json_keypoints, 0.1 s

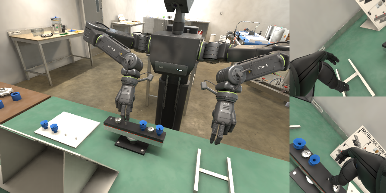R 547 -66 162, -1 -1 -100, 99 15 -1, 45, tips 13 11 104, 20 68 105, 5 68 105, -8 34 55, -18 33 50. L 533 253 169, 0 0 -100, -100 -4 0, 66, tips 12 0 105, 20 -78 106, 5 -79 105, -8 -34 55, -18 -33 50. Base. Camera 1001 158 537, -82 -29 -50, -36 93 5
{"right": {"points": [548.5, -65.3, 282.1, 515.4, -71.1, 162.4, 579.3, -61.5, 161.7], "thumb": [12.5, 10.9, 103.7], "index": [19.6, 68.5, 105.1], "middle": [5.1, 67.9, 104.8], "ring": [-8.2, 34.0, 55.1], "little": [-18.0, 32.7, 49.5]}, "left": {"points": [532.6, 253.3, 288.8, 490.0, 251.6, 168.7, 576.1, 254.8, 169.0], "thumb": [12.4, 0.2, 104.6], "index": [19.8, -78.3, 105.5], "middle": [5.2, -78.9, 105.4], "ring": [-8.1, -34.1, 55.2], "little": [-17.9, -32.8, 50.0]}, "base": [0.0, 0.0, 0.000]}

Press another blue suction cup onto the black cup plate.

{"right": {"points": [560.6, -127.8, 281.1, 527.1, -131.9, 161.5, 591.4, -125.7, 160.7], "thumb": [12.6, 10.7, 103.7], "index": [19.6, 68.4, 105.1], "middle": [5.1, 68.0, 104.7], "ring": [-8.3, 34.0, 54.7], "little": [-18.0, 32.6, 50.2]}, "left": {"points": [532.7, 252.9, 288.5, 490.2, 251.4, 168.4, 576.1, 254.7, 168.7], "thumb": [12.5, 0.1, 104.7], "index": [19.9, -78.1, 105.5], "middle": [5.1, -79.4, 105.3], "ring": [-8.1, -34.2, 55.2], "little": [-17.5, -33.4, 49.2]}}
